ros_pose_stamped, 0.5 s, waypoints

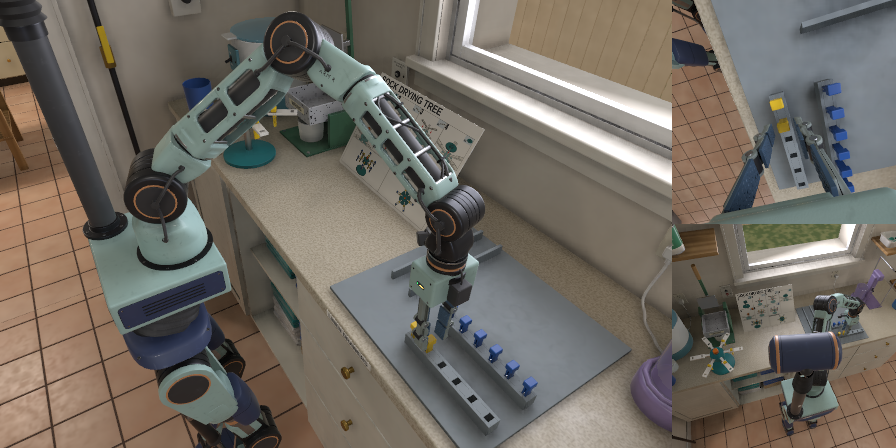R 377 -402 87, 0 -1 -100, 100 0 0, 36. Base. Camera -54 -780 793, 40 67 -63, 86 -51 0
pose: {position: {x: 0.3768, y: -0.4016, z: 0.0874}, orientation: {x: 0.708, y: 0.707, z: -0.003, w: 0.001}}
gripper: {position: 0.0360}
base: {forward: 0.0000, left: 0.0000, turn_left: 0.000}

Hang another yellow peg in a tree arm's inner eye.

pose: {position: {x: 0.3772, y: -0.4014, z: 0.0823}, orientation: {x: 0.708, y: 0.707, z: -0.003, w: 0.002}}
base: {forward: 0.0000, left: -0.0001, turn_left: 0.000}
